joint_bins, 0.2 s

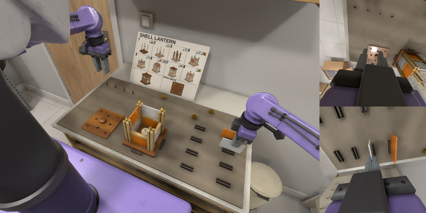R joints 131 60 48 109 -45 -94 -20, 478 -292 89, 0 0 -100, 100 -2 0, 2. L joints 141 52 47 88 -25 -113 62, 521 341 215, 0 0 -100, 0 -100 0, 32. Torso joints 724. Base. Camera 39 -136 626, 65 26 -71, 40 -92 3

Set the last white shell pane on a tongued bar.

137 122 136 134 144 116 145 0 127 128 128 128 127 129 128 86 129 128 128 128
